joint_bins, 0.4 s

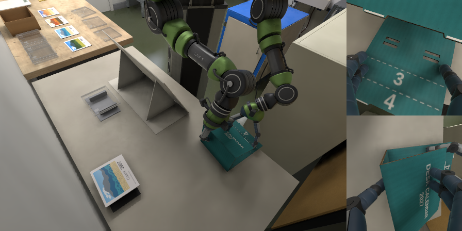R joints -28 4 84 -25 -89 -85, 441 -44 101, -10 24 -97, -39 88 26, 66, tips 0 -34 146, 12 49 147, -12 49 147. L joints 3 -5 67 52 -82 4, 423 81 20, 48 -48 -74, -75 -66 -6, 119, tips 0 69 145, 12 -67 146, -12 -68 146. Torso joints 836. Base. Camera 771 -284 654, -61 14 -78, 17 98 5

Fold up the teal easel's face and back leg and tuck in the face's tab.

124 127 121 124 132 135 98 128 128 128 128 128 128 128 128 128 128 128 128 128 128 128 211 128 128 128 128 128 128 128 128 128 128 128 128 128
